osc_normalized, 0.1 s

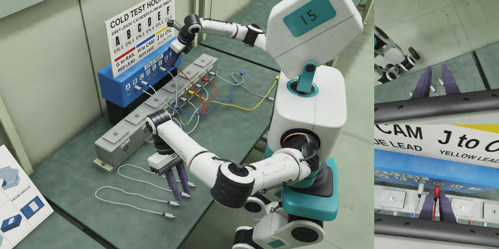R 623 -311 225, 42 -14 -90, -31 -95 1, 13. L 370 347 201, -32 19 -93, 50 87 0, 27. Base. Camera 185 977 1103, 20 -71 -68, -96 -28 1

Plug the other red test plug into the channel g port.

[0.000, 0.000, 0.000, 0.000, 0.000, 0.000, 1.00, 0.000, 0.000, 0.000, 0.000, 0.000, 0.000, 0.57, 0.000, 0.000, 0.000]
